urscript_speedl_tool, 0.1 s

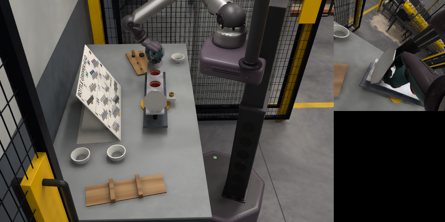R -60 875 1479, 1 100 0, 100 -1 -6, 15, tips 15 26 124, 15 67 125, 6 45 63, -10 43 56, -22 42 51. Base. Camera 1033, 0 63 77, 100 0 0

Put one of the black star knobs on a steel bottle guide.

speedl(in_tool([-0.001, 0.001, 0.024, 0.00, 0.00, 0.00]), a=5)
rq_move(254)
set_thumb([0.000, 0.000, 0.000])
set_index([0.000, 0.000, 0.000])
set_middle([0.000, 0.000, 0.000])
set_ring([0.000, 0.000, 0.000])
set_little([0.000, 0.000, 0.000])
set_base([0.000, 0.000, 0.00])
